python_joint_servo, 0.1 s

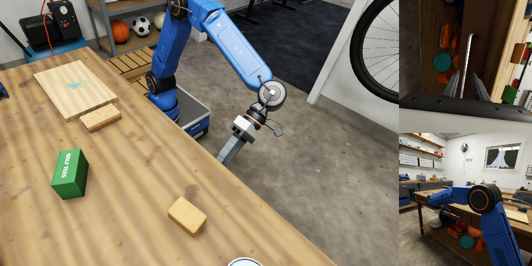R joints 5 24 89 -53 71 15, 1009 -350 86, 1 -76 -65, 0 -65 76, 36. Camera 1265 -701 691, -49 48 -73, 67 74 4
arm.servo_j([0.095, 0.412, 1.549, -0.931, 1.246, 0.256])
arm.gripper.move(0.036)

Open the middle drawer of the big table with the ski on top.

arm.servo_j([0.115, 0.419, 1.567, -0.941, 1.216, 0.265])
